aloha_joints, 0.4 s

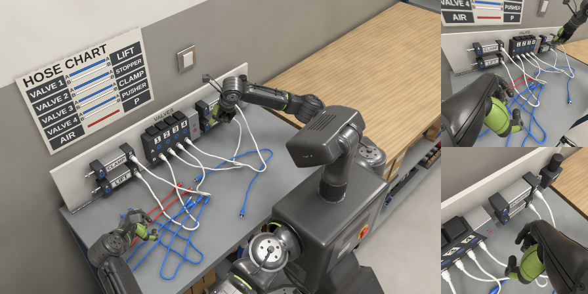R joints 83 23 -63 82 58 -101 122, 603 -91 162, 17 53 -83, 44 -80 -42, 14, tips 17 27 107, 17 68 108, 6 44 74, -10 40 66, -21 38 59. L joints 108 100 -97 110 131 -64 4, 361 341 182, -17 -65 -74, -97 26 -1, 14, tips 17 -26 107, 17 -68 108, 7 -44 74, -10 -41 66, -21 -39 60. Torso joints 377. Base. Camera -284 616 1147, 55 -46 -70, -67 -74 -4
[1.886, 1.742, -1.700, 1.918, 2.287, -1.114, 0.070, 0.15, 0.017, -0.026, 0.107, 0.017, -0.068, 0.108, 0.007, -0.044, 0.074, -0.010, -0.041, 0.066, -0.021, -0.039, 0.060, 1.455, 0.403, -1.092, 1.428, 1.013, -1.766, 2.130, 0.15, 0.017, 0.027, 0.107, 0.017, 0.068, 0.108, 0.006, 0.044, 0.074, -0.010, 0.040, 0.066, -0.021, 0.038, 0.059, 0.377, 0.000, 0.000, 0.000]

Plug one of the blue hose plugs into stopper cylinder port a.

[1.886, 1.741, -1.700, 1.917, 2.287, -1.115, 0.069, 0.15, 0.017, -0.026, 0.107, 0.017, -0.068, 0.108, 0.007, -0.044, 0.074, -0.010, -0.041, 0.066, -0.021, -0.039, 0.060, 1.432, 0.673, -1.040, 1.686, 1.148, -1.700, 1.543, 0.15, 0.017, 0.026, 0.106, 0.017, 0.068, 0.108, 0.006, 0.044, 0.074, -0.010, 0.040, 0.066, -0.021, 0.039, 0.059, 0.377, 0.000, 0.000, 0.000]
